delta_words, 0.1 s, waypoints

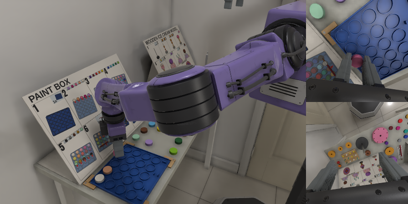R 335 120 1010, 0 100 0, -68 0 -73, 94. L -115 502 558, 1 100 1, 29 1 -96, 27. Base. Camera 1335, 0 50 87, 100 0 0

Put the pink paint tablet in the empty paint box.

R left 1 away 1 L left 11 down 21 near 11 tipnear 1 close 4 B501500500
